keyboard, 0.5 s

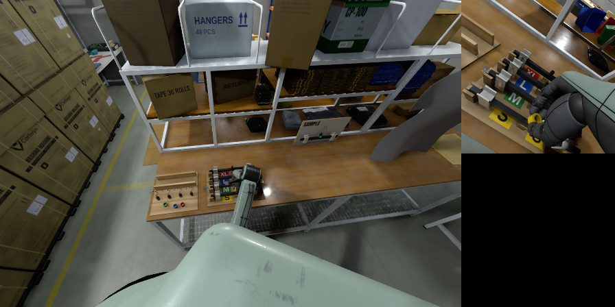R 37 801 443, -5 98 -20, -14 19 97, 13, tips 20 39 148, 31 70 150, 8 72 150, -13 51 68. Base. Head -69 49. Camera 911, 0 75 66, 100 0 0

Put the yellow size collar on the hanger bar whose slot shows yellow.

> a1 f5 w1 x13 middle 0 -1 -1
